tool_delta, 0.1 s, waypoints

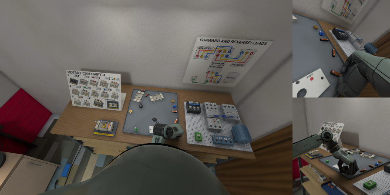R 186 839 316, 1 100 0, 92 0 40, 4, tips 23 40 128, 24 73 131, 8 52 89, -13 48 80. Base. Camera 833, 0 79 61, 100 0 0

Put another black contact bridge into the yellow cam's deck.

R500500505500500500501t500500500i500500500m500500501r500500501 B501500500
